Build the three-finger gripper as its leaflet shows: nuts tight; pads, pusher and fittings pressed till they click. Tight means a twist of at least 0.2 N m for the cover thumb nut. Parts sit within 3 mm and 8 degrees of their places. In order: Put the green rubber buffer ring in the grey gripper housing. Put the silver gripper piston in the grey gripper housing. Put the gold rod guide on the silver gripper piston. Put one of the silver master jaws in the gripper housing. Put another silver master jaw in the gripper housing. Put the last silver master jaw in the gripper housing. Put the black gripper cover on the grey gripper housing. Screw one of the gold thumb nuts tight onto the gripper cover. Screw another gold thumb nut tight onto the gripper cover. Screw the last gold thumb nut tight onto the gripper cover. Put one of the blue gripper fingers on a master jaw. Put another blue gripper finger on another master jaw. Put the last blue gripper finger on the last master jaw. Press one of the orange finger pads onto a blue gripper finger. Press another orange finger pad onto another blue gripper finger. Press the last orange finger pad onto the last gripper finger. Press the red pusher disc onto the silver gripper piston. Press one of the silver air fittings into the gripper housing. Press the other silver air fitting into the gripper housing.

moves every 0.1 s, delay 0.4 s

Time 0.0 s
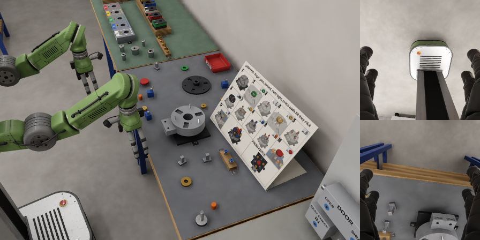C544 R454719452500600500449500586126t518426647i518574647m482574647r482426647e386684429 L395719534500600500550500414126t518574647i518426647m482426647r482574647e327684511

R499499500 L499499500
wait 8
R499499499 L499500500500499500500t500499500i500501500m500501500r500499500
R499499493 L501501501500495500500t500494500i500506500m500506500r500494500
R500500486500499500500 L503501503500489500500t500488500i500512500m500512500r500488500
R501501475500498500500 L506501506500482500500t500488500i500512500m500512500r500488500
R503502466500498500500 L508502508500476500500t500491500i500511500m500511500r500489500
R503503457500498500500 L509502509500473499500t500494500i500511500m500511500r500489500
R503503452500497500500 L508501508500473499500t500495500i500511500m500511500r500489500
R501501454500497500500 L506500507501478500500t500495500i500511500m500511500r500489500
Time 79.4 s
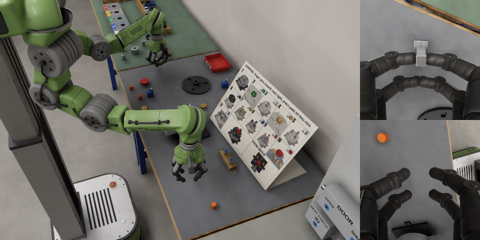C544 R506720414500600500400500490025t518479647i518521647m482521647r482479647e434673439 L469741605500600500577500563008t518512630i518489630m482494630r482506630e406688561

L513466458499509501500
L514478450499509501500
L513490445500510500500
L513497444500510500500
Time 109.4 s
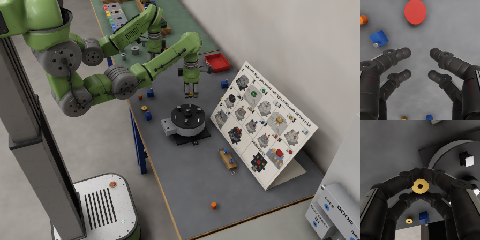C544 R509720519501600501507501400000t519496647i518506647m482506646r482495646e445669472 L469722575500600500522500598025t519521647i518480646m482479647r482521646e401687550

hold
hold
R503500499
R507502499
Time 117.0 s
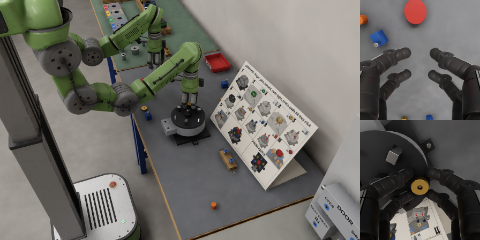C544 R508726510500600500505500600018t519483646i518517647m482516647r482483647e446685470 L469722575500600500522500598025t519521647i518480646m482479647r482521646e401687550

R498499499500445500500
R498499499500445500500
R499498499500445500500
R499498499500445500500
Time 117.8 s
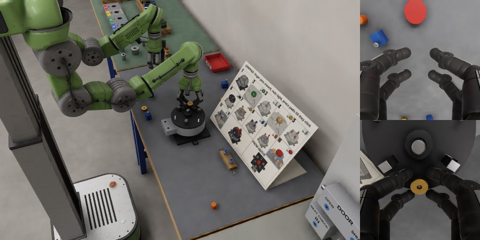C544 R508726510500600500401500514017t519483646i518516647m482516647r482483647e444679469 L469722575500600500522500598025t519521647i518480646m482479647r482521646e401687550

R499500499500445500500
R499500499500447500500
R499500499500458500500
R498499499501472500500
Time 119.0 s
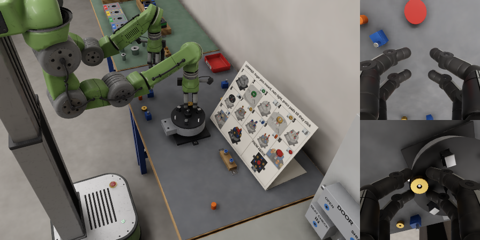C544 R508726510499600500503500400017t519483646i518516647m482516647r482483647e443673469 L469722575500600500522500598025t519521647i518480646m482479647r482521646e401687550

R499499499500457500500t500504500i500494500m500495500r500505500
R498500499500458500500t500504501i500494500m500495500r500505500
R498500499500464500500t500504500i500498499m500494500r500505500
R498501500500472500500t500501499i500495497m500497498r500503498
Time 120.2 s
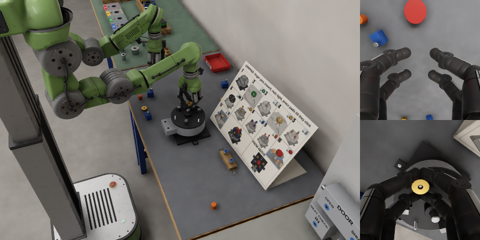C544 R508726510500600500585499447000t519494645i518506646m482506646r482495645e442669468 L469722575500600500522500598025t519521647i518480646m482479647r482521646e401687550

R497499499501559500500i500481489
R497499500501558500500
R497499500500558500500
R497499500500559501500
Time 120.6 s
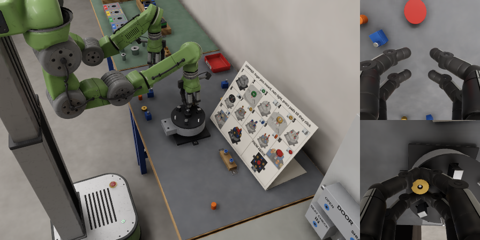C544 R508726511500600499533499406000t519496645i518503646m482506646r482495646e443672469 L469722575500600500522500598025t519521647i518480646m482479647r482521646e401687550

R498499500500559500500
R498499500500559500500
R498499500500558500500
R498499500501557500500
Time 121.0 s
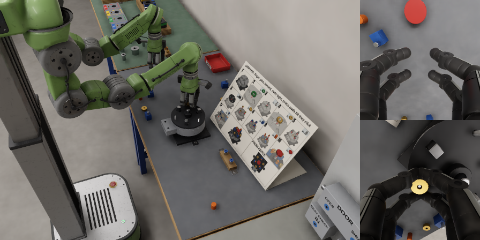C544 R508726510500600500453500411000t519495646i518503646m482505646r482495646e443676469 L469722575500600500522500598025t519521647i518480646m482479647r482521646e401687550

R498499500500557500500
R499500500500557500500
R498500499500557500500
R498499499500557500500
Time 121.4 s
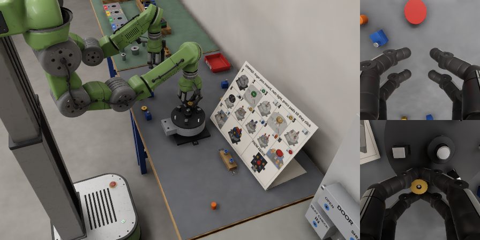C544 R508726510500600500403500475000t519493646i518503646m482505646r482495646e444679469 L469722575500600500522500598025t519521647i518480646m482479647r482521646e401687550

R498500499500557500500
R498500499501557500500
R498500499501557500500
R497500498500557500500
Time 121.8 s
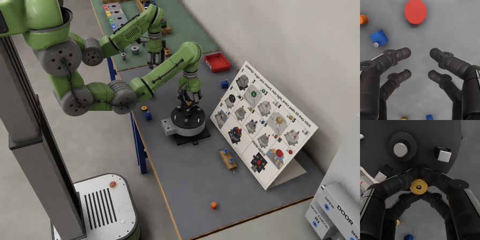C544 R508726511501600500415500553000t519493646i518503646m482505646r482495646e444683470 L469722575500600500522500598025t519521647i518480646m482479647r482521646e401687550

R497500498500557500500
R497499499500557500500
R497499499501558501500
R497500499501557500500
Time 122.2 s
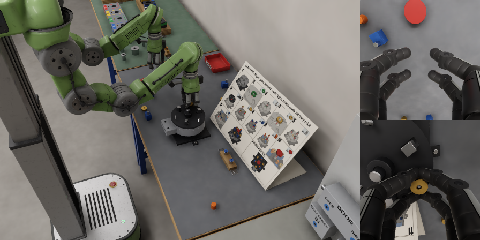C544 R508726511501600500481500598000t519493646i518503646m482505646r482495646e445686470 L469722575500600500522500598025t519521647i518480646m482479647r482521646e401687550

R497500499500557500500
R497499499500557500500
R498500500500557500500
R498500500500555500500
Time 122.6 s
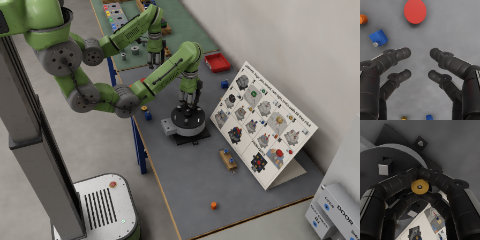C544 R508726510501600500559500581000t519493646i518504646m482506646r482495646e446688471 L469722575500600500522500598025t519521647i518480646m482479647r482521646e401687550

R498499500501546500500
R498499500501534500500
R498499500500519500500
hold
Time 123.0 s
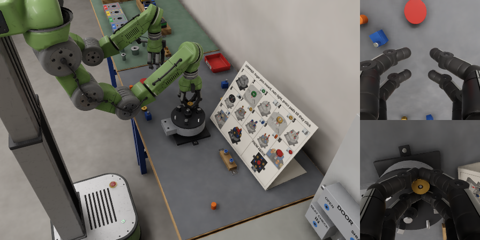C544 R508726510501600499599499512000t519493646i518504646m482506646r482496646e447691471 L469722575500600500522500598025t519521647i518480646m482479647r482521646e401687550

hold
hold
R498500500500491500500t500510495i500483491m500482491r500516492
R497500500500480500500t500502497i500494495m500493495r500505496
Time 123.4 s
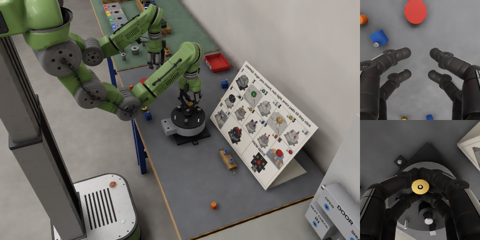C544 R508726510500600500593499464000t519494646i518504646m482506646r482496646e447692471 L469722575500600500522500598025t519521647i518480646m482479647r482521646e401687550

R497499500500464501500t500493500i500508499m500506499r500493500
R498499499500451501500t500489502i500513501m500511501r500489501
R499499499500445500500i500513501m500511501r500490501
R499499499500445500500t500495501i500512501m500510501r500493501
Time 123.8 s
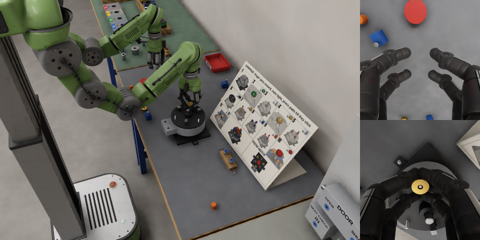C544 R508726510501600499594499465000t519494646i518504646m482506646r482495646e447692471 L469722575500600500522500598025t519521647i518480646m482479647r482521646e401687550

R499500499500445500500i500505500m500505500
R499499499500445500500i500501500m500501500
R499498499500445500500i500498500m500499500
R499499499500445500500
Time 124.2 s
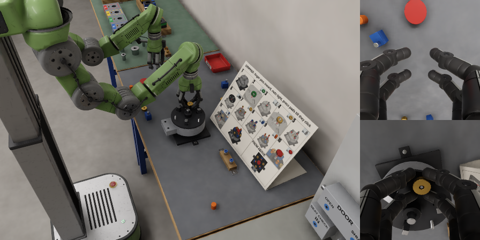C544 R507726510500600499597500526012t519485647i518513646m482514646r482487646e447690471 L469721575500600500522500598025t519521647i518480646m482479647r482521646e401687550

R500500499500445500500
R500500499500445500500
R499499500500445500500
R499499500500445500500
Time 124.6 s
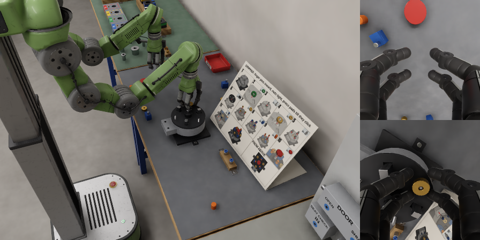C544 R507726510500600500550500587018t519484647i518518646m482518646r482484647e446688471 L469722575500600500522500598025t519521647i518480646m482479647r482521646e401687550

R499499500500445500500
R499499499500445500500
R499499499500445500500
R499499499500445500500
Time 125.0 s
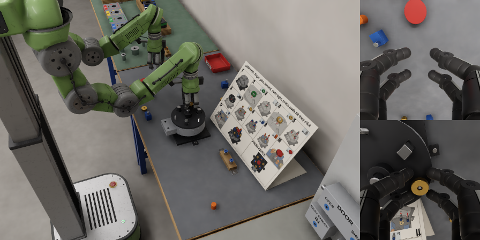C544 R507726510500600500473500596017t519484647i518517646m482517646r482484647e445686470 L469722575500600500522500598025t519521647i518480646m482479647r482521646e401687550

R499499500500445500500
R499499499500445500500
R499499499500445500500
R499499499500445500500
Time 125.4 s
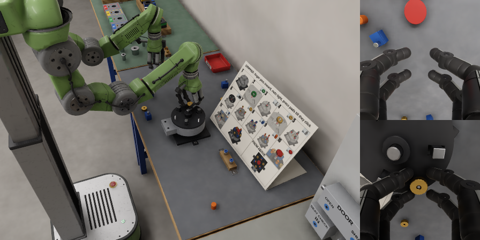C544 R508726510500600500413500548017t519484647i518517646m482517646r482484647e445683470 L469722575500600500522500598025t519521647i518480646m482479647r482521646e401687550

R499499499501445500500
R499499499501445499500
R499499499500445499500
R499499499500447500500
